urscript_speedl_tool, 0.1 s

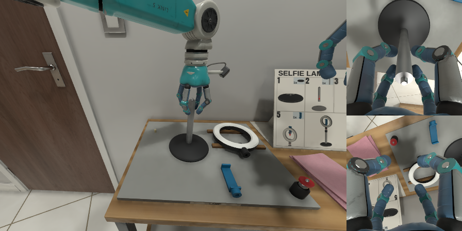R 267 31 176, 0 100 0, -41 0 91, 53, tips 0 -33 124, 33 0 123, 0 33 123, -33 0 123. L 58 162 344, 0 100 0, 81 0 -58, 30, tips 0 22 123, 22 0 123, 0 -22 123, -22 0 123. Base. Head 3 29. Camera 334, 0 48 88, 100 0 0

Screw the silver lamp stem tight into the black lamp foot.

speedl(in_tool([0.000, 0.000, 0.000, 0.00, 0.00, 0.00]), a=5) # right
rq_move(148) # right
set_thumb([0.000, 0.000, 0.000]) # right
set_index([0.000, 0.000, 0.000]) # right
set_middle([0.000, 0.000, 0.000]) # right
set_ring([0.000, 0.000, 0.000]) # right
speedl(in_tool([-0.001, 0.000, -0.004, -0.01, -0.03, -2.25]), a=5) # left
rq_move(193) # left
set_thumb([0.000, 0.000, 0.000]) # left
set_index([0.000, 0.000, 0.000]) # left
set_middle([0.000, 0.000, 0.000]) # left
set_ring([0.000, 0.000, 0.000]) # left
set_base([0.000, 0.000, 0.00])
set_head([0.00, 0.00])
